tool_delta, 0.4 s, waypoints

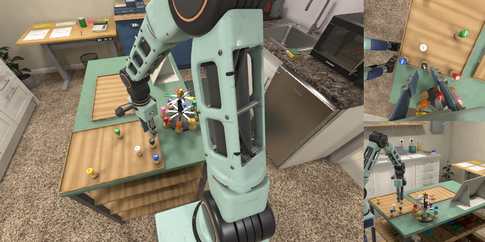R -141 562 415, 0 100 1, -73 -1 68, 40. Base. Head -15 50. Camera 704, 0 77 64, 100 0 0

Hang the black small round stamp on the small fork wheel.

R501500566501500499500 B500500500 E500500
